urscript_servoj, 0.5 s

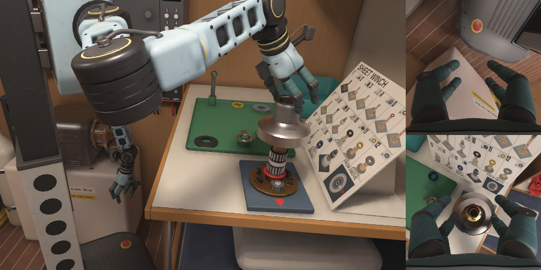R joints 100 108 -83 129 -96 75 -64, 419 -432 1130, 55 -3 -84, -6 -100 0, 75, tips 19 -46 131, 19 45 131, -19 35 135, -19 -35 135. L joints 16 4 -111 16 -96 25 -127, 159 201 464, -20 2 -98, -90 -40 18, 46, tips 19 31 131, 19 -31 131, -19 -31 131, -19 31 131. Torso joints 754. Base. Camera -74 -879 1358, 45 76 -47, 87 -48 5
servoj([1.7469, 1.8770, -1.4542, 2.2474, -1.6816, 1.3010, -1.1237]) # right
rq_move(85) # right
set_thumb([0.019, -0.046, 0.131]) # right
set_index([0.019, 0.045, 0.131]) # right
set_middle([-0.019, 0.035, 0.135]) # right
set_ring([-0.019, -0.035, 0.135]) # right
servoj([0.2832, 0.0722, -1.9366, 0.2818, -1.6834, 0.4343, -2.2159]) # left
rq_move(149) # left
set_thumb([0.019, 0.031, 0.131]) # left
set_index([0.019, -0.031, 0.131]) # left
set_middle([-0.019, -0.031, 0.131]) # left
set_ring([-0.019, 0.031, 0.131]) # left
set_torso([0.754])
set_base([0.000, 0.000, 0.0000])

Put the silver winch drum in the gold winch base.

servoj([1.6543, 1.9189, -1.5946, 2.2839, -1.8150, 1.1099, -1.0919]) # right
set_thumb([0.019, -0.045, 0.131]) # right
set_middle([-0.019, 0.019, 0.133]) # right
set_ring([-0.019, -0.019, 0.133]) # right
servoj([0.2820, 0.0707, -1.9346, 0.2780, -1.6810, 0.4336, -2.2208]) # left
set_index([0.019, -0.031, 0.132]) # left
set_middle([-0.019, -0.031, 0.132]) # left
set_ring([-0.019, 0.032, 0.132]) # left
set_base([0.000, 0.000, -0.0001])
